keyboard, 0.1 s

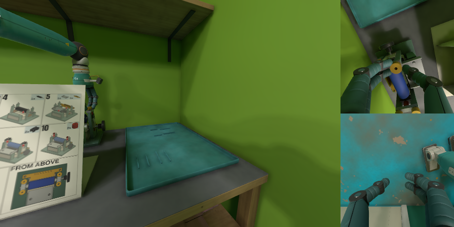R 99 699 -466, 0 100 0, -41 0 91, 33, tips 0 -26 146, 12 24 147, -12 24 147. L -387 70 531, 0 100 6, -2 6 -100, 20, tips 0 19 145, 12 -18 146, -12 -19 146. Base. Head 46 11. Camera 1046, 0 19 98, 100 0 0

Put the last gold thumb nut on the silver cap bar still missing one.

L> z11 thumb 0 1 0 index 0 -2 0 middle 0 -2 0
